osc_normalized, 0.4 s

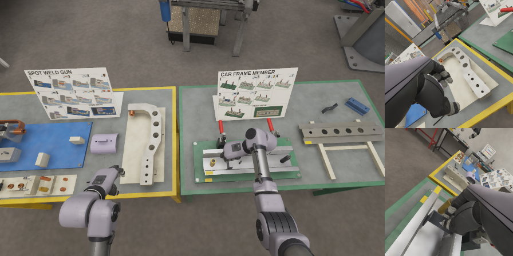R 472 -173 125, 0 5 -100, -4 100 5, 0, tips 15 40 124, 21 52 126, 5 53 125, -12 43 55, -28 40 51. L 341 281 262, 0 0 -100, -100 0 0, 44, tips 15 -17 124, 23 -76 125, 5 -76 125, -11 -40 66, -27 -37 59. Base. Head 0 64. Camera 222 0 985, 44 0 -90, 0 -100 0

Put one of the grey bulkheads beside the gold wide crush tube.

[0.003, 0.001, -0.059, 0.000, 0.000, 0.000, 1.00, 0.000, 0.000, 0.000, 0.000, 0.000, 0.000, 0.000, 0.000, 0.000, 0.000, 0.000, 0.000, 0.000, 0.000, 0.000, 0.000, 0.000, 0.000, 0.000, 0.000, 0.000, 0.09, 0.000, 0.000, 0.000, 0.000, 0.000, 0.000, 0.000, 0.000, 0.000, 0.000, 0.000, 0.000, 0.000, 0.000, 0.000, 0.000, 0.000, 0.000, 0.000, 0.000]
